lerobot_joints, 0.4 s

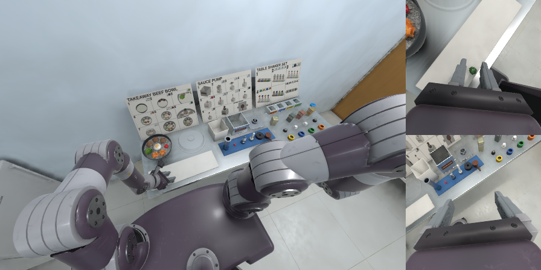R joints 111 7 26 130 78 42 25, 101 -492 301, 58 -32 -75, -48 -88 1, 94. L joints -10 23 79 84 130 39 -7, 330 32 71, 24 -54 -81, -91 -41 0, 33. Torso joints 880. Base. Camera 5 -29 885, 52 -21 -83, -38 -92 0
{"right_j1.pos": 111.1, "right_j2.pos": 6.7, "right_j3.pos": 26.0, "right_j4.pos": 130.0, "right_j5.pos": 78.4, "right_j6.pos": 42.4, "right_j7.pos": 25.3, "right_grip.pos": 100, "left_j1.pos": -9.6, "left_j2.pos": 22.6, "left_j3.pos": 78.9, "left_j4.pos": 83.9, "left_j5.pos": 129.7, "left_j6.pos": 39.4, "left_j7.pos": -7.1, "left_grip.pos": 35, "t1.pos": 880.4, "forward.pos": 0.0, "left.pos": 0.0, "turn_left.pos": 0.0}

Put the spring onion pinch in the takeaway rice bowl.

{"right_j1.pos": 111.1, "right_j2.pos": 6.7, "right_j3.pos": 26.0, "right_j4.pos": 130.0, "right_j5.pos": 78.4, "right_j6.pos": 42.4, "right_j7.pos": 25.3, "right_grip.pos": 100, "left_j1.pos": -10.1, "left_j2.pos": 25.2, "left_j3.pos": 79.9, "left_j4.pos": 81.3, "left_j5.pos": 130.8, "left_j6.pos": 39.9, "left_j7.pos": -8.1, "left_grip.pos": 35, "t1.pos": 880.4, "forward.pos": 0.0, "left.pos": 0.0, "turn_left.pos": 0.0}
